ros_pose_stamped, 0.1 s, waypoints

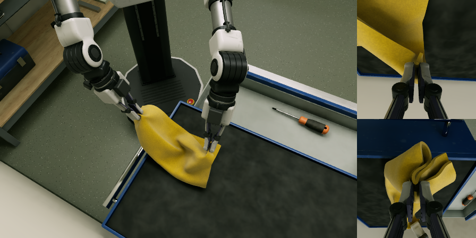R 665 -157 1092, 28 33 -90, -76 65 0, 7. L 819 14 1081, 43 -32 -85, 62 78 3, 4. Camera 1087 -117 1766, -47 9 -88, 28 96 -5
right_pose: {position: {x: 0.6650, y: -0.1567, z: 1.0917}, orientation: {x: -0.410, y: 0.884, z: 0.094, w: 0.205}}
right_gripper: {position: 0.0073}
left_pose: {position: {x: 0.8189, y: 0.0137, z: 1.0805}, orientation: {x: 0.320, y: 0.906, z: -0.080, w: 0.266}}
left_gripper: {position: 0.0038}

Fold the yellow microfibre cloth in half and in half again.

right_pose: {position: {x: 0.6651, y: -0.1569, z: 1.0917}, orientation: {x: -0.410, y: 0.883, z: 0.095, w: 0.206}}
right_gripper: {position: 0.0067}
left_pose: {position: {x: 0.8295, y: 0.0009, z: 1.0919}, orientation: {x: 0.317, y: 0.896, z: -0.089, w: 0.298}}
left_gripper: {position: 0.0000}
